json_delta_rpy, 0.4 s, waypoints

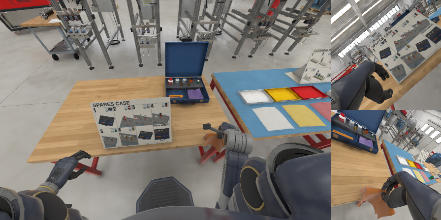R 315 -327 144, 4 -3 -100, 78 -63 5, 0, tips 16 42 122, 23 56 124, 6 55 123, -10 43 56, -22 42 51. L 276 338 139, 42 -9 -91, -88 20 -42, 31, tips 15 -24 124, 23 -69 125, 7 -70 125, -10 -40 66, -21 -39 59. Base. Head -8 52. Camera 103 -9 690, 61 -9 -79, -14 -99 0

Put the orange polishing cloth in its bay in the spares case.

{"right": {"position": {"x": 0.7, "y": -0.2, "z": -0.3}, "rotation": {"roll": 0.0, "pitch": 0.1, "yaw": 0.0}, "thumb": {"thumb_x": 0.8, "thumb_y": 8.9, "thumb_z": -3.4}, "index": {"index_x": -0.8, "index_y": -5.3, "index_z": -2.1}, "middle": {"middle_x": -0.2, "middle_y": -4.3, "middle_z": -2.0}, "ring": {"ring_x": -0.1, "ring_y": 0.2, "ring_z": -0.1}, "little": {"little_x": 0.4, "little_y": 0.0, "little_z": -0.1}}, "left": {"position": {"x": 0.6, "y": -0.3, "z": -0.2}, "rotation": {"roll": 0.0, "pitch": 0.1, "yaw": 0.0}, "thumb": {"thumb_x": 0.1, "thumb_y": 0.2, "thumb_z": 0.0}, "index": {"index_x": -0.1, "index_y": 0.2, "index_z": 0.5}, "middle": {"middle_x": 0.0, "middle_y": 0.2, "middle_z": -0.7}, "ring": {"ring_x": -0.1, "ring_y": 0.1, "ring_z": -0.3}, "little": {"little_x": -0.5, "little_y": -0.3, "little_z": -0.2}}, "base": {"forward": 62.6, "left": -79.4, "turn_left": 12.7}, "head": {"pan": -0.1, "tilt": 0.0}}
